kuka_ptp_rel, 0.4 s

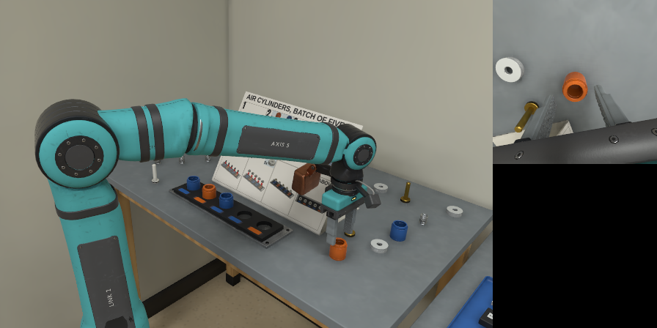R joints -1 -9 113 0 75 -109, 559 7 65, 0 0 -100, -94 -34 0, 56. Base. Camera 12 -708 664, 35 83 -43, 92 -39 1

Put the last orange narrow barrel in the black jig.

PTP_REL {A1 -0.06, A2 0.72, A3 2.89, A4 0.00, A5 -3.60, A6 0.05}
